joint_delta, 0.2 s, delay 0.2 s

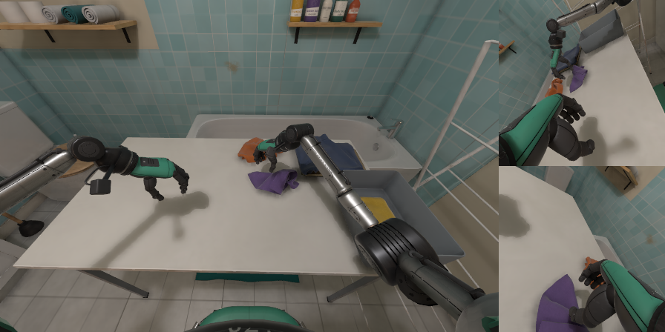R joints 43 13 -30 76 40 -70 -18, 593 -61 100, 0 0 -100, 73 69 1, 50, tips 15 14 124, 21 79 125, 4 80 125, -13 80 122, -28 82 109. L joints 22 66 -23 116 88 -66 -32, 416 229 160, -1 0 -100, -46 89 0, 47, tips 15 -16 125, 21 -78 125, 4 -78 125, -12 -78 122, -28 -80 109. Torso joints 314. Base. Head 0 41. Camera 109 0 573, 71 0 -70, 0 -100 0

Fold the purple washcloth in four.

R533469457377564572397501t500500500i500500500r500500500l500501500 L500501501500501500500500t500500500i500499500m500500500r499500500l500500500 B500500500
